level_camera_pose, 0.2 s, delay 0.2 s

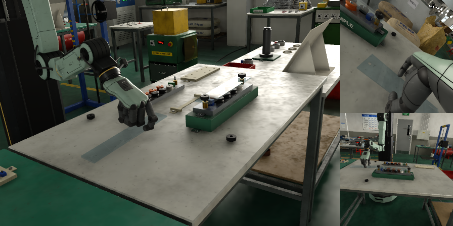R -125 416 932, -1 100 1, 78 2 -62, 30, tips 22 22 131, 22 90 131, 8 54 76, -13 52 68. Base. Camera 435, -2 37 93, 100 6 0
R469604483499600501578502438030t500500500i500500500m500500500r500500500 B500500500

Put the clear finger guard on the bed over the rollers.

R474603492499600501580502440015t500506498i500494498r500499501
